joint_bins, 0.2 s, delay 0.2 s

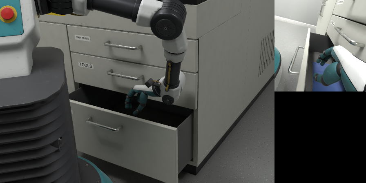R joints -40 65 90 4 45 49, 259 -393 374, 7 48 -88, 87 40 28, 29, tips 15 25 125, 24 69 125, 6 69 125, -10 41 66, -21 39 59. Torso joints 19. Camera -1017 -198 1030, 90 -15 -41, -19 -98 -6

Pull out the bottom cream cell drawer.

128 125 135 106 108 125 77 128 128 128 128 128 128 128 128 128 128 128 128 128 128 128 128
